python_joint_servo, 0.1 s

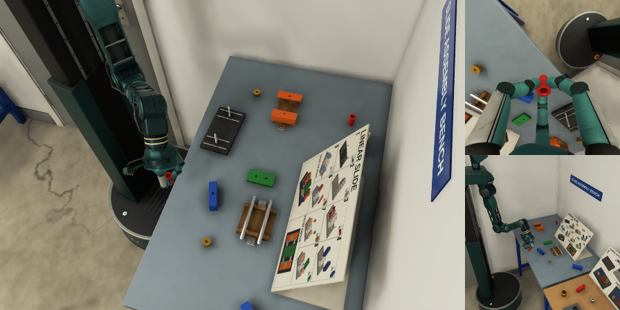R joints 31 2 118 -18 -84 -155, 367 -214 116, 0 0 -100, -50 87 0, 12, tips 0 -13 152, 13 8 152, -13 7 152. Torso joints 830. Base. Camera 867 -599 1128, -31 45 -84, 87 48 -6
arm.servo_j([0.547, 0.041, 2.059, -0.314, -1.467, -2.709])
arm.gripper.move(0.012)
arm.move_thumb(0.000, -0.013, 0.152)
arm.move_index(0.013, 0.008, 0.152)
arm.move_middle(-0.013, 0.007, 0.152)
torso.move(0.830)
base.move(0.000, 0.000, 0.000)

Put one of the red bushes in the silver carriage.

arm.servo_j([0.547, 0.036, 2.042, -0.314, -1.446, -2.703])
arm.gripper.move(0.000)
arm.move_thumb(0.000, 0.001, 0.144)
arm.move_index(-0.005, -0.003, 0.140)
arm.move_middle(0.006, -0.003, 0.140)
torso.move(0.845)
